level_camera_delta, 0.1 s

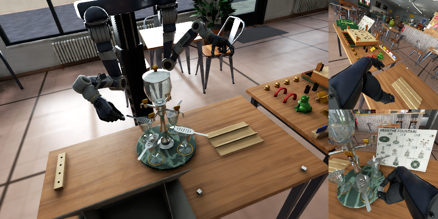R -265 582 730, 57 80 17, 29 -1 -96, 4, tips 15 32 125, 16 58 126, 7 44 64, -10 42 58, -22 41 52. L 276 452 1051, -3 58 -82, -100 0 4, 85, tips 15 4 124, 24 -96 126, 7 -96 125, -10 -40 66, -21 -39 59. Base. Camera 765, -6 61 79, 99 10 0

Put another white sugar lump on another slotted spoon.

R537498498500500500496t501510497i501490497m500500500r500500501l500500500 L500500500500500500499t500499500i500500500m500500500r500500500l500500499 B500500500
